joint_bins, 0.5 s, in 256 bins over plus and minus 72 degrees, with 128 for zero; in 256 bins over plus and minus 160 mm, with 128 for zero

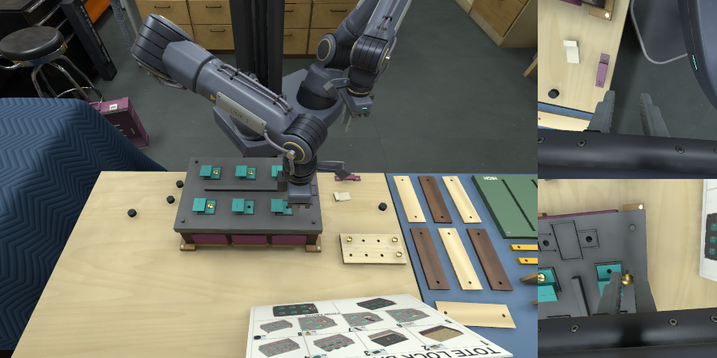R joints 44 27 55 98 -43 75 -30, 449 -285 204, 1 0 -100, 81 -59 1, 14. L joints -11 25 37 114 -31 65 -51, 318 22 202, 0 0 -100, -90 44 0, 30. Torso joints 530. Base. Camera 692 -527 770, -49 33 -81, 57 82 -1

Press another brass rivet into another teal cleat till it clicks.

170 101 132 150 146 107 93 22 128 128 128 128 128 128 128 70 128 128 128 128
